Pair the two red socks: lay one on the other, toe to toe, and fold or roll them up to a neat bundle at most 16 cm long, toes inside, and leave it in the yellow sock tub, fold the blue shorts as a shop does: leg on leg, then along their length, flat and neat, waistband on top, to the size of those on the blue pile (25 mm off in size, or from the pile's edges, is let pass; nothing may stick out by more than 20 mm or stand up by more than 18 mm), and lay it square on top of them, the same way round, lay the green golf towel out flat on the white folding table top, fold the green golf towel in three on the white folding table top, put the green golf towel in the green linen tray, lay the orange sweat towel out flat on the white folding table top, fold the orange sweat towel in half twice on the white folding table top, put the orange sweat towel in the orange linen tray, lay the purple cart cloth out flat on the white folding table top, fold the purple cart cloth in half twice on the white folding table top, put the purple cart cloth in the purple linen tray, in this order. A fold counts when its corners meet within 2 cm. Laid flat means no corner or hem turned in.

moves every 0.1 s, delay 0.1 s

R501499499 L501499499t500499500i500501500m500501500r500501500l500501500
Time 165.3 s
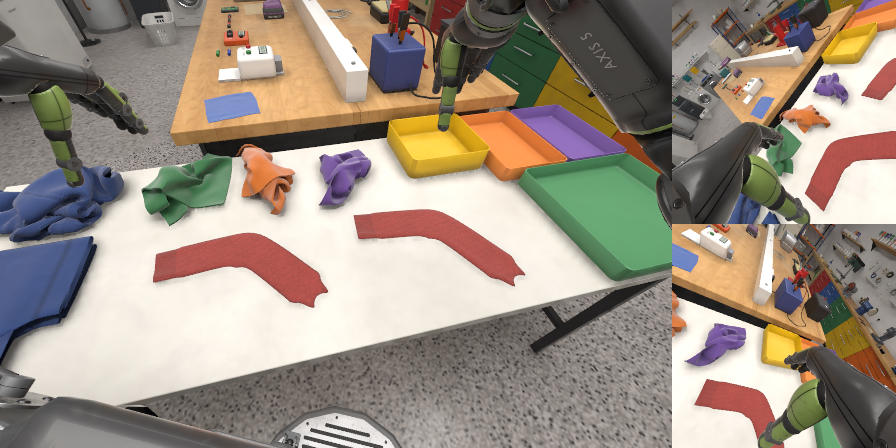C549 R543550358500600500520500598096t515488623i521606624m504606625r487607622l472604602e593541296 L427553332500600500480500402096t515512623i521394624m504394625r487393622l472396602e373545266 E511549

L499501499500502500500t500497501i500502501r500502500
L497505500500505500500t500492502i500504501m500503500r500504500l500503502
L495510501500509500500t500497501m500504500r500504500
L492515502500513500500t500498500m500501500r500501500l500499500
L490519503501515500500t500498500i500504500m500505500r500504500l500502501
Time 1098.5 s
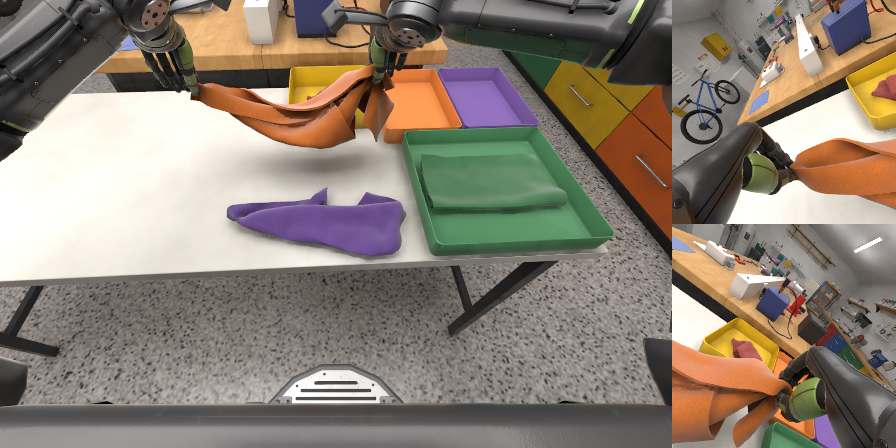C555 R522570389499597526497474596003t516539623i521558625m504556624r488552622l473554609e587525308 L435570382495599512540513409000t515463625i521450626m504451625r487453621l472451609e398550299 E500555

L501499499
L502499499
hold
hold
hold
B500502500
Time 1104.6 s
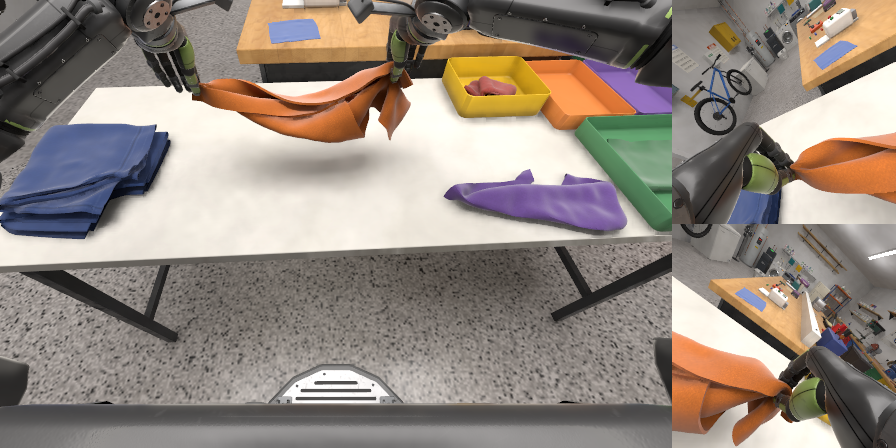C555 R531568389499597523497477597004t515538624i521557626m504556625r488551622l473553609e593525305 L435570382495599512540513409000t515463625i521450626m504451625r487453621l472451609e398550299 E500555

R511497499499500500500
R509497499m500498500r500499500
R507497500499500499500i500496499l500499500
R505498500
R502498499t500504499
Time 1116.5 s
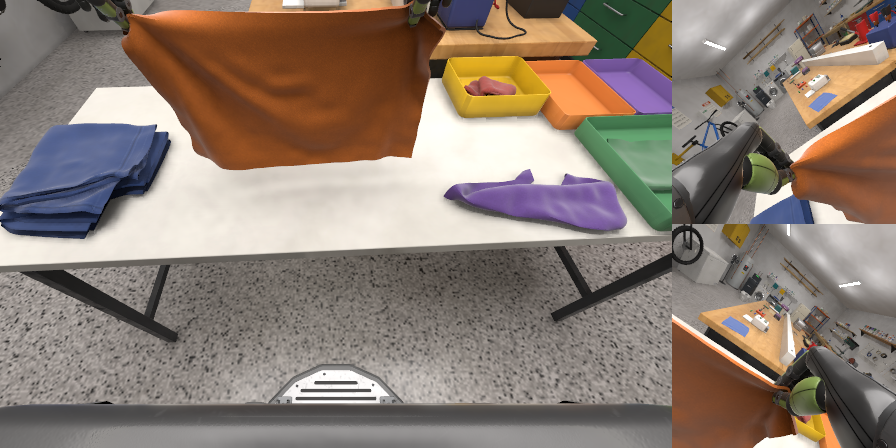C555 R530536372499591541497459591000t516538626i523551626m503549625r488547622l473549609e601516296 L427536369498593536504536407000t515463625i521450625m504452625r487453621l472451609e383542283 E500555

R501487500498500500500 L499486498502500500500
R501493500 L500492499
Rm501495498
hold
hold
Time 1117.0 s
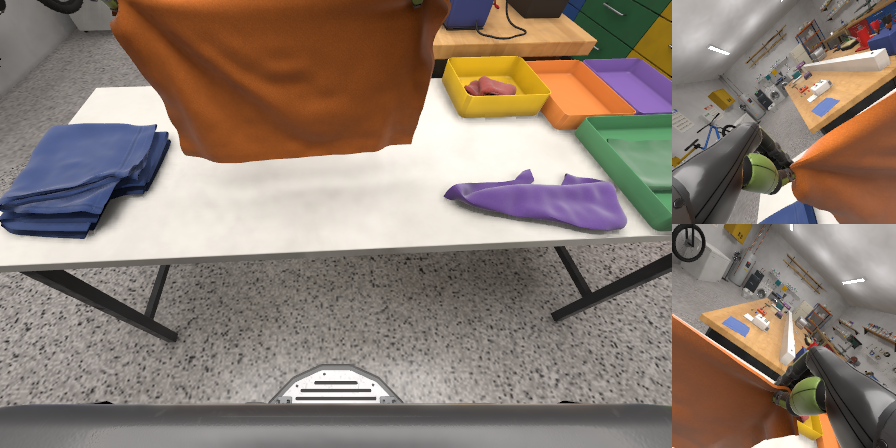C555 R530532372499592538496462592000t516538626i523551626m503549625r488547622l473549609e599513296 L427532369499593538504538407000t515463625i521450625m504452625r487453621l472451609e384540284 E500555

hold
hold
L500499498
hold
hold
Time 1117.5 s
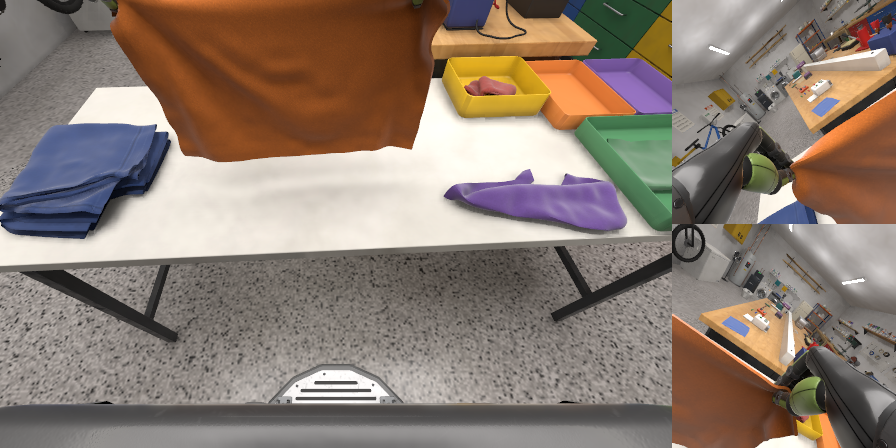C555 R531532372499592538496462592000t516538626i523551626m503549625r488547622l473549609e599513296 L427532369499593538504538408000t515463625i521450625m504452625r487453621l472451609e384540283 E500555

L501499499
hold
hold
hold
B497501500
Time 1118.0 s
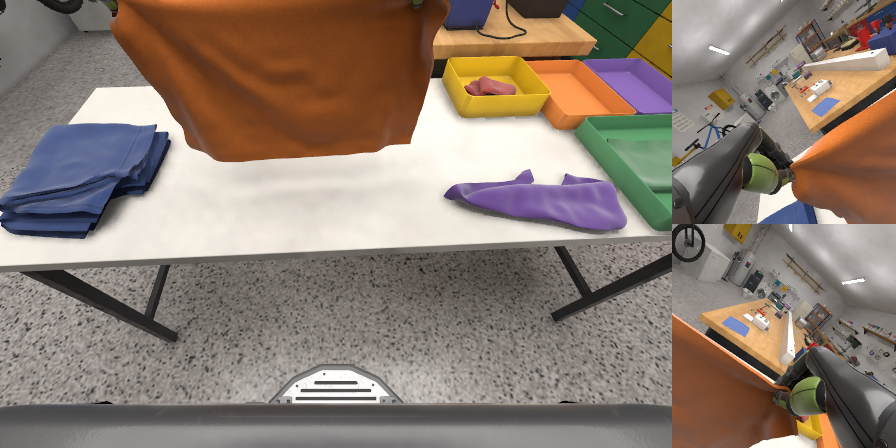C555 R531532372499592538496462592000t516538626i523551626m503549625r488547622l473549609e599513296 L427532369499593538504538408000t515463625i521450625m504452625r487453621l472451609e383540283 E500555

B487504500
B473508500
R499496492500500500500 B460511500
B450514500
B446515500
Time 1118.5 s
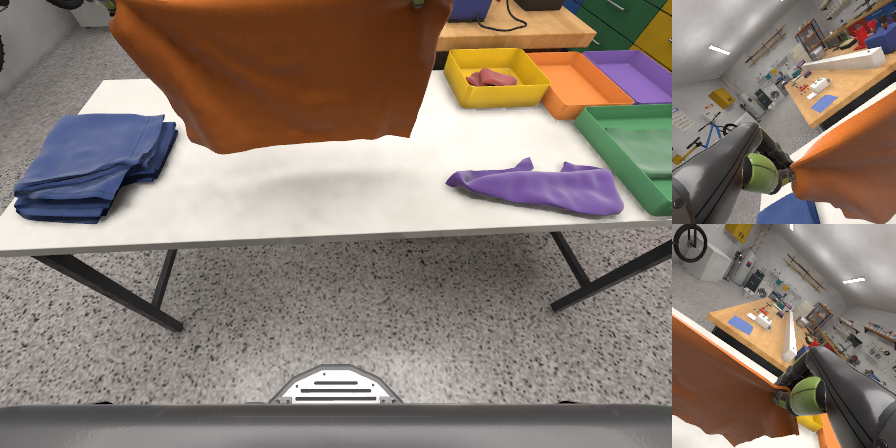C555 R530532371499593538496462593000t516538626i523551626m503549625r488547622l473549609e600513297 L427532367499593538504538407000t515463625i521450625m504452625r487453621l472451609e383540284 E500555

B447515500
B454513500
B465510500
R503502505 B479506500
hold
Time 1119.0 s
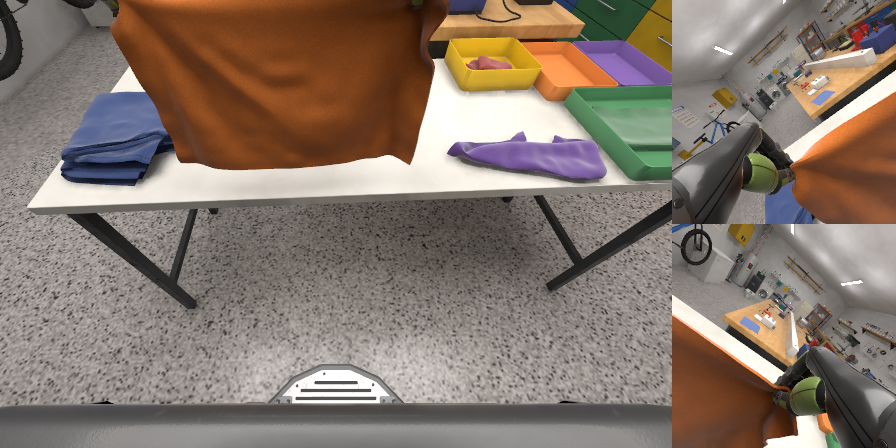C554 R531531373499593538496462592000t516538626i523551626m503549625r488547622l473549609e600514299 L427532370499592538504538408000t515463625i521450625m504452625r487453621l472451609e385540287 E500555

hold
hold
hold
hold
hold
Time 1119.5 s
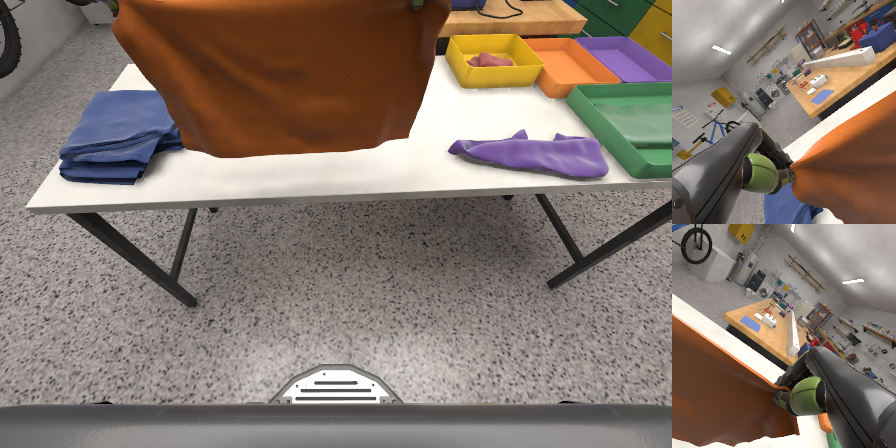C555 R531532372499593537496463593000t516538626i523551626m503549625r488547622l473549609e599514295 L427532369499593537504538407000t515463625i521450625m504452625r487453621l472451609e383540283 E500555

hold
hold
hold
hold
hold
